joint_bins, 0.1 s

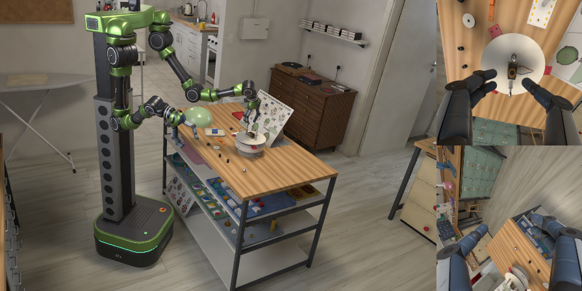R joints 27 -10 141 26 -55 154, 505 -362 327, 62 -12 -78, -78 -1 -62, 72, tips 0 -45 145, 12 44 147, -12 44 147. L joints 0 33 79 -29 -88 -132, 687 267 214, -3 -3 -100, 60 80 -4, 42, tips 0 30 146, 12 -29 146, -12 -28 146. Torso joints 719. Base. Camera 1009 -1755 1093, -22 86 -47, 95 29 9

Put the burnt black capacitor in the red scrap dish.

128 128 128 128 128 128 147 128 128 128 128 128 128 128 128 128 128 129 126 128 128 130 86 128 128 128 128 128 128 128 128 128 128 128 128 128
